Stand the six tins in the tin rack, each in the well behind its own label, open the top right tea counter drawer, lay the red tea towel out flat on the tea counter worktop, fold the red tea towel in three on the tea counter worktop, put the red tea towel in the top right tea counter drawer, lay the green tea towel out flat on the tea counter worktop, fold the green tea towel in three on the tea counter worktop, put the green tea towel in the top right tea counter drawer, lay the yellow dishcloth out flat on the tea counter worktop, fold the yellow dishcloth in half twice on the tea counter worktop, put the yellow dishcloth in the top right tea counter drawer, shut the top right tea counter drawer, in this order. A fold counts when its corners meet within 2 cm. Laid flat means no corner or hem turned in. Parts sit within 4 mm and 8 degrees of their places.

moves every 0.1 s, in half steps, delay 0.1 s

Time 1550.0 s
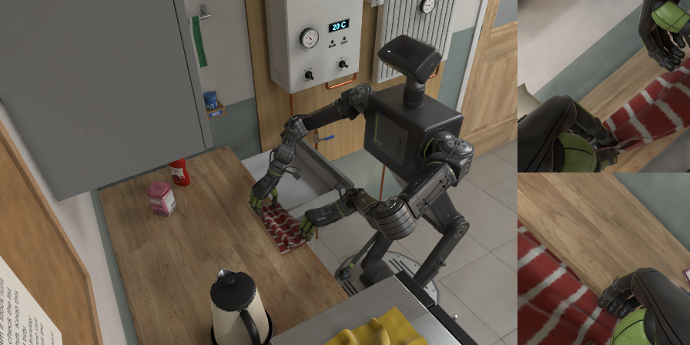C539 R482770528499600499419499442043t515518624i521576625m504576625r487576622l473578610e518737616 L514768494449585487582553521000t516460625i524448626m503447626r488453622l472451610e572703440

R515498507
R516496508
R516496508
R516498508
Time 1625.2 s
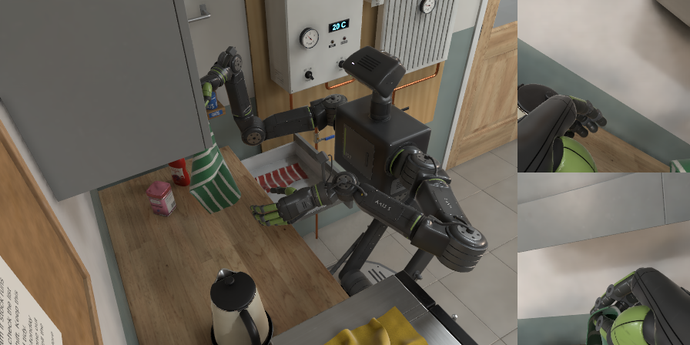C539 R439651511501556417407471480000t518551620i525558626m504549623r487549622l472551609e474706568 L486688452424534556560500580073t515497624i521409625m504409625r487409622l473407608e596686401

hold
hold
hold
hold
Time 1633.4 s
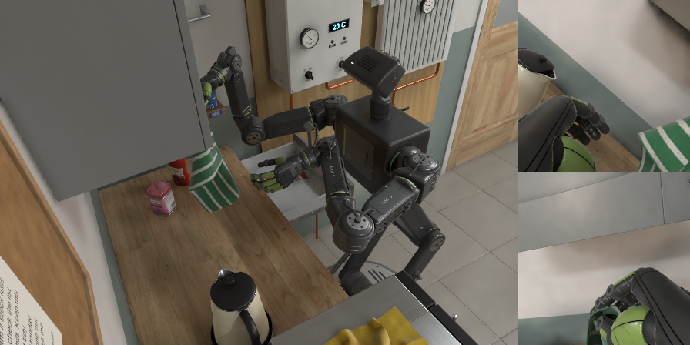C539 R439652511499557418406472481000t518551620i525558626m504549623r487549622l472551609e474705568 L480693491411528535537500593047t515484624i521422625m504422625r487421622l473420609e541696426

R498502496504520500500
R498502496506522499500
R498502496506522499500
R499502494503520499500
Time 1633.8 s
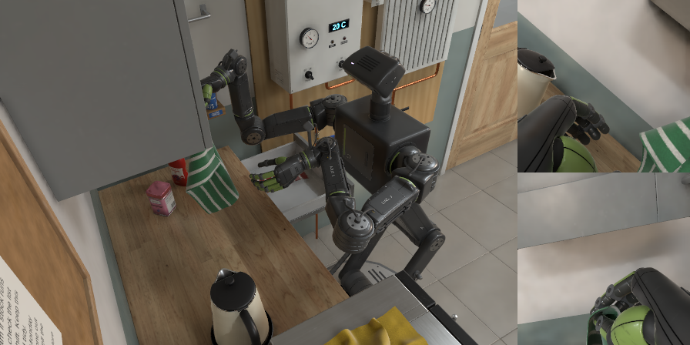C539 R437653511487560421404473495000t518551620i525558626m504549623r487549622l472551609e474705567 L480693491411528535537500593047t515484624i521422625m504422625r487421622l473420609e541696426

R497502493503520499500
R496502495506520499500
R496502495506522499500
R499504494506522499500
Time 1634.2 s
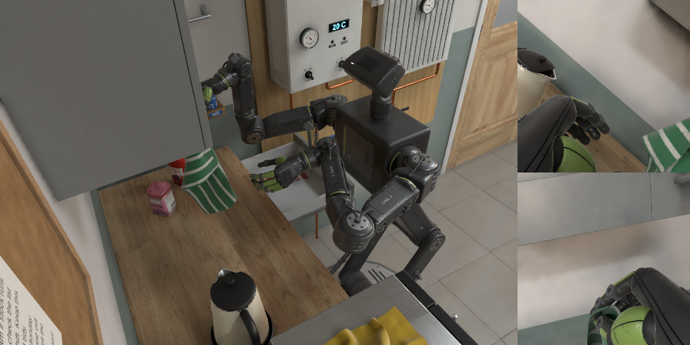C539 R435654510475562426404473509000t518551620i525558626m504549623r487549622l472551609e474703566 L480693491411528535537500593047t515484624i521422625m504422625r487421622l473420609e541696426

R499502494506520499500
R496502495504520500500
R496502495504520500500
R497504493506520499500
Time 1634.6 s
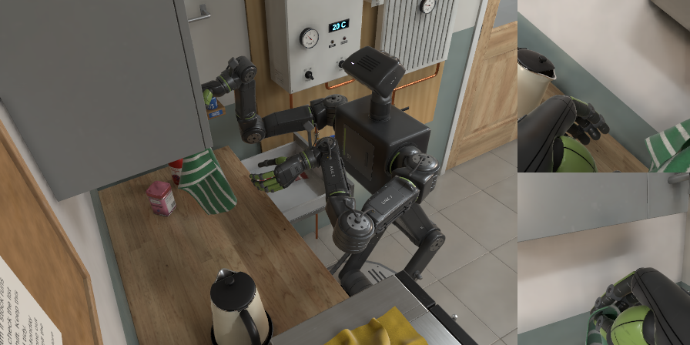C539 R433655509465565432406473523000t518551620i525558626m504549623r487549622l472551609e474701564 L480693491411528535537500593047t515484624i521422625m504422625r487421622l473420609e541696426

R497504493504522498500
R497502493503522499500
R496502495504520500500
R496502495506520499500
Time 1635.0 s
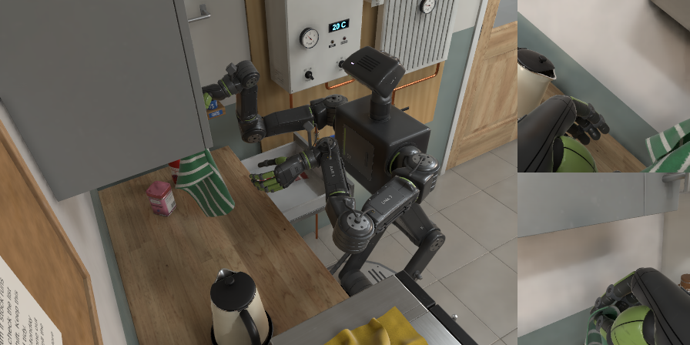C539 R431656508455567441411473536000t518551620i525558626m504549623r487549622l472551609e474699561 L480693491411528535537500593047t515484624i521422625m504422625r487421622l473420609e541696426

R496504495506520499500
R496502495506520499500
R496504495504522498500
R497502493504522500500
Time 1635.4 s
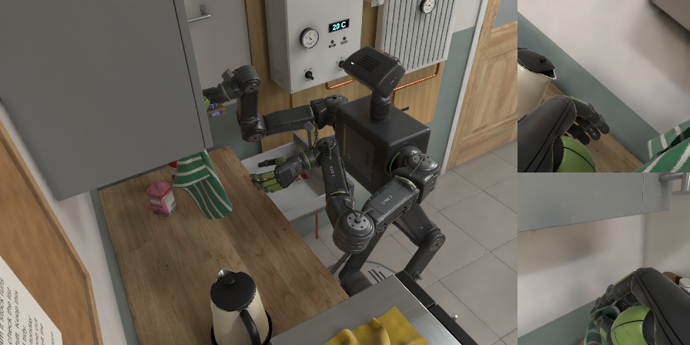C539 R429658507448570451417472549000t518551620i525558626m504549623r487549622l472551609e475696558 L480693491411528535537500593047t515484624i521422625m504422625r487421622l473420609e541696426

R497502493504520500500
R496502495503518499500
R498502499503512499500
hold
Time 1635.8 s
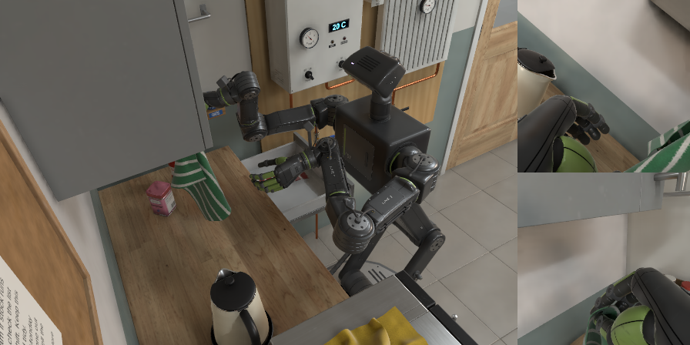C539 R428659506442571460424471558000t518551620i525558626m504549623r487549622l472551609e476694555 L480693490411527535537500593047t515484624i521422625m504422625r487421622l473420609e541696426

hold
hold
hold
hold
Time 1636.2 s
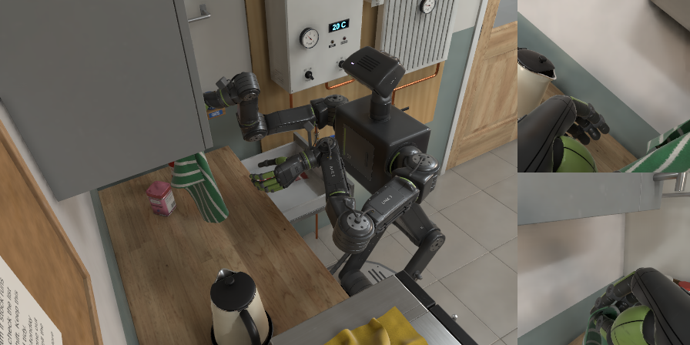C539 R428659506442571460424471558000t518551620i525558626m504549623r487549622l472551609e476694555 L480693491411528535537500593047t515484624i521422625m504422625r487421622l473420609e541696426

hold
hold
hold
hold
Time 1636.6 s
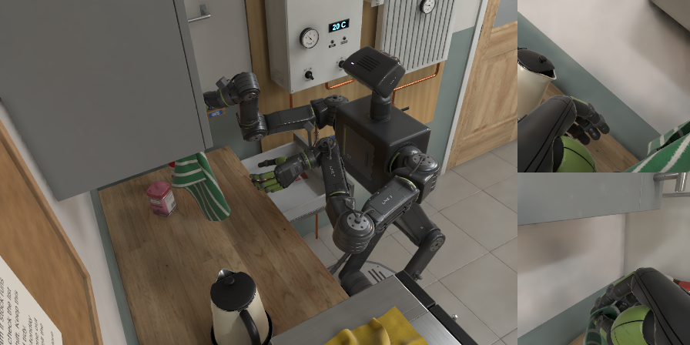C539 R428659506442571460424471558000t518551620i525558626m504549623r487549622l472551609e476694555 L480693491411528535537500593047t515484624i521422625m504422625r487421622l473420609e541696426

hold
hold
hold
hold
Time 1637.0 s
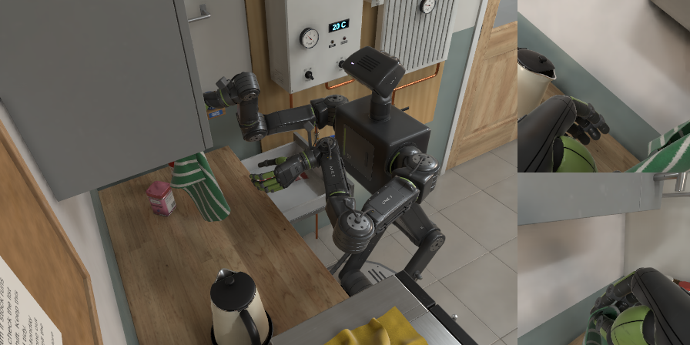C539 R428659506442571460424471558000t518551620i525558626m504549623r487549622l472551609e476694555 L480693491411528535537500593047t515484624i521422625m504422625r487421622l473420609e541696426

hold
hold
hold
hold
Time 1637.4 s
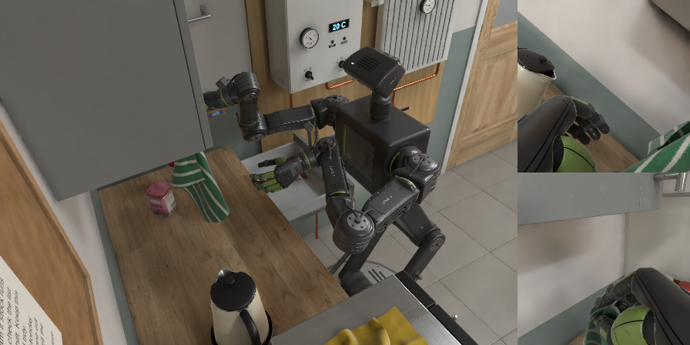C539 R428659506442571460424471558000t518551620i525558626m504549623r487549622l472551609e476694555 L480693491411528535537500593047t515484624i521422625m504422625r487421622l473420609e541696426

hold
hold
hold
hold
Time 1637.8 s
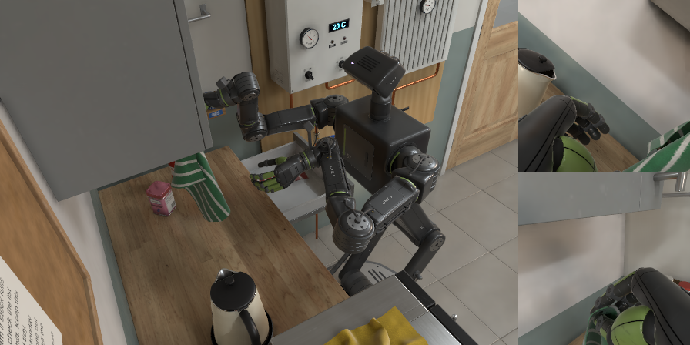C539 R428659506442571460424471558000t518551620i525558626m504549623r487549622l472551609e476694555 L480693491411528535537500593047t515484624i521422625m504422625r487421622l473420609e541696426

hold
hold
hold
hold
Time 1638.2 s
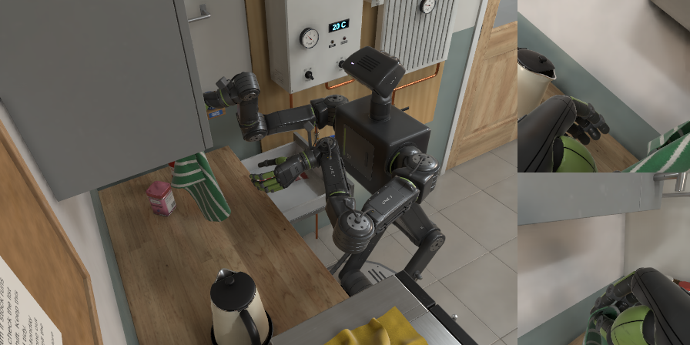C539 R428659506442571460424471558000t518551620i525558626m504549623r487549622l472551609e476694555 L480693491411528535537500593047t515484624i521422625m504422625r487421622l473420609e541696426

hold
hold
hold
Re500500500 L485502502501496503500m500501500r500501500l500501500e492520509
L463508503500494504500t500499500e485540517
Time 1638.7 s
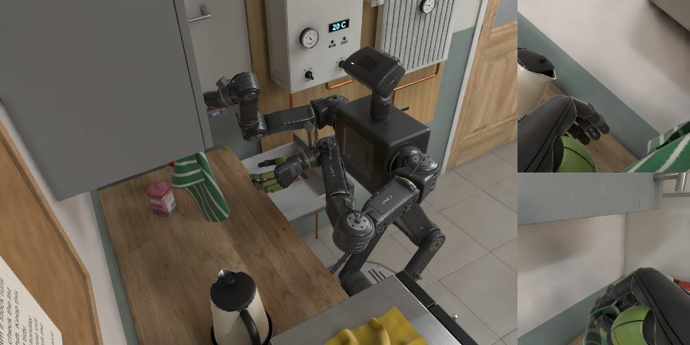C539 R428659506442571460424471558000t518551620i525558626m504549623r487549622l472551609e476694555 L480693491410527535537500593047t515484624i521422625m504422625r487421622l473420609e541697426

R502498501 L455512505501494506500i500501500e483546523
L455512505501494506500i501500500r500501500e484546525
L456510506501492506500i500501500e483546527
L457510504501492506500r500501500l500501500e485542528
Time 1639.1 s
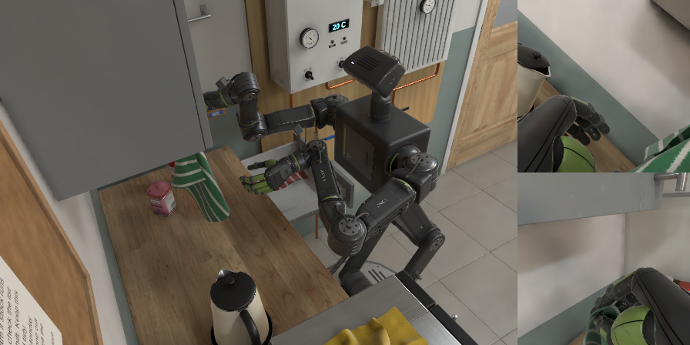C539 R428659506442571460424471558000t518551620i525558626m504549623r487549622l472551609e476694555 L470695491408524531532500595046t515483624i521423625m504423625r487422622l473420609e537707432

L457510504501494506500t500495500i500502500m500502500
L456510503501494506500t500500501i500499500m500501500r500501500
L456510503501492506500t500495500i500503500m500502500
L456510503501492506500t500501500i500501500m500501500l500501500e488522528
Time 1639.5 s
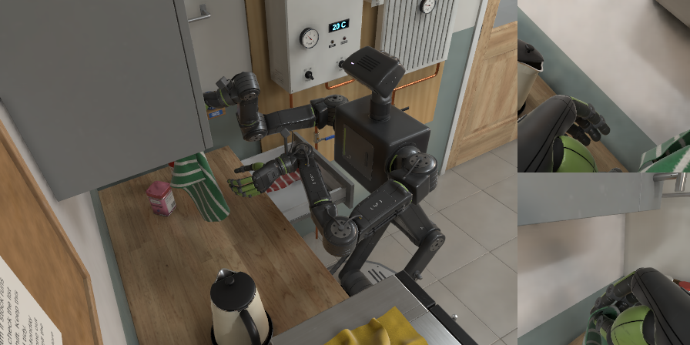C539 R428659506442571460424471558000t518551620i525558626m504549623r487549622l472551609e476693555 L461697492406521527528500596042t515481625i521424625m504424625r487423622l473421609e535710436

L456510506501494506500e490536531
L457510504503494507500t500502500r500501500e490536534
L457510501503494507500e490524531
L461508502501494506500e489510526
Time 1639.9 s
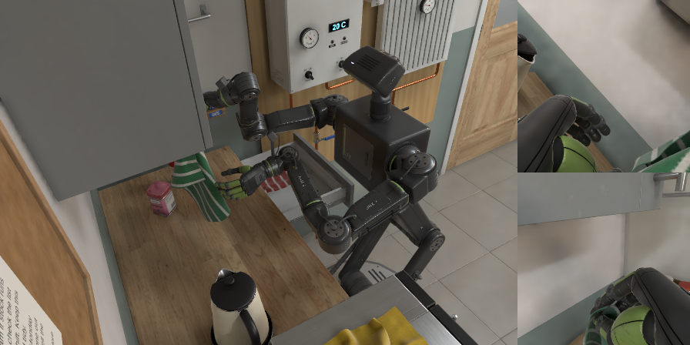C539 R428659506442571460424471558000t518551620i525558626m504549623r487549622l472551609e476693555 L449700492404516522522500598042t515482625i521425625m504425625r487424622l473422609e532717444

L477506502500496504500
hold
L503496499
hold
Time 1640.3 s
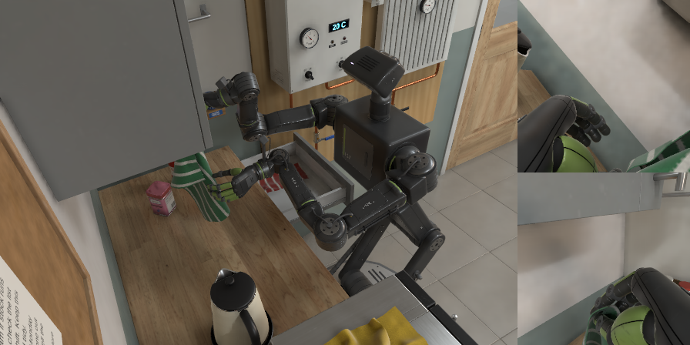C539 R428659507442571460424471558000t518551620i525558626m504549623r487549622l472551609e476693555 L444701493403514519520500598042t515482625i521425625m504425625r487424622l473422609e531718446

hold
hold
hold
hold
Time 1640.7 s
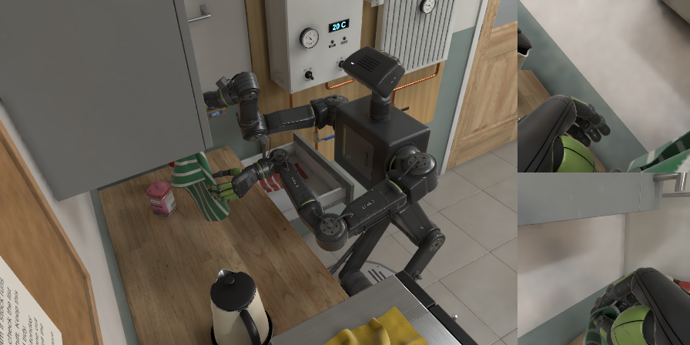C539 R428659506442571460424471558000t518551620i525558626m504549623r487549622l472551609e476693555 L444701493403514519520500598042t515482625i521425625m504425625r487424622l473422609e531718446

hold
hold
hold
hold
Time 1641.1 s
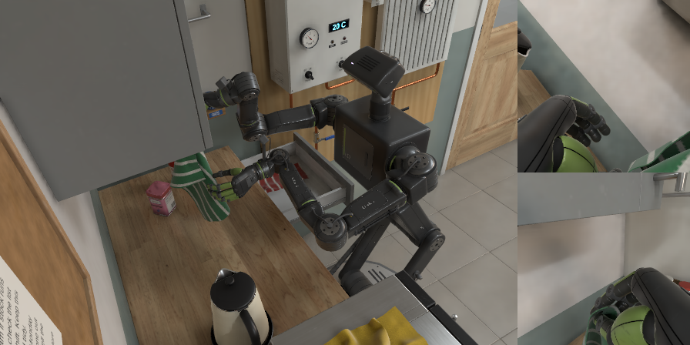C539 R428659506442571460424471558000t518551620i525558626m504549623r487549622l472551609e476693555 L444701493403514519520500598042t515482625i521425625m504425625r487424622l473422609e531718446

hold
hold
L498498503
L493498507
L490498508
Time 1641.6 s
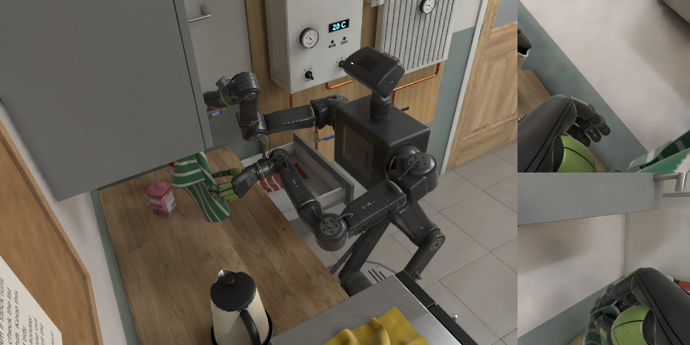C539 R428659506442571460424471558000t518551620i525558626m504549623r487549622l472551609e476693555 L443701493403514519520500598042t515482625i521425625m504425625r487424622l473422609e530718447

L490498508
L490498508
L491498506
L493498507
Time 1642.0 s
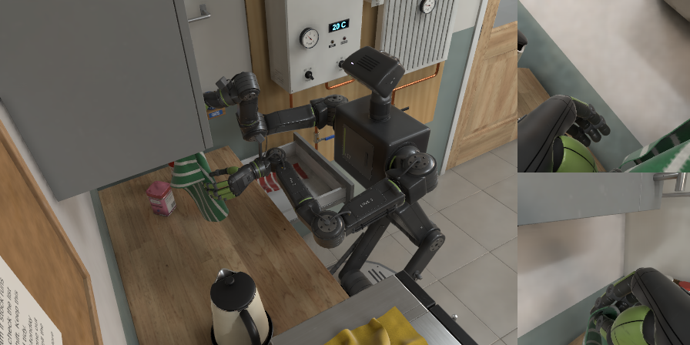C539 R428659507442571460424471558000t518551620i525558626m504549623r487549622l472551609e476693555 L440702495403514519520500598042t515482625i521425625m504425625r487424622l473422609e529717450

L492498509
L492498509
L490498508e494490510
L491498506e493484507
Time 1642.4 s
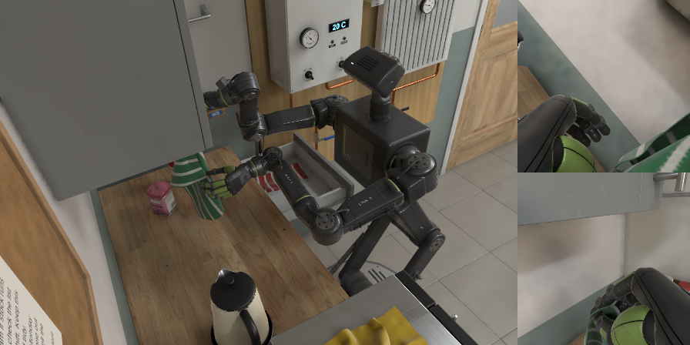C539 R428659507442571460424471558000t518551620i525558626m504549623r487549622l472551609e476693555 L438702497403514519520500598042t515482625i521425625m504425625r487424622l473422609e528717452

L493496507e493484507
L497498505501500498500e495488504
Le499496502
hold
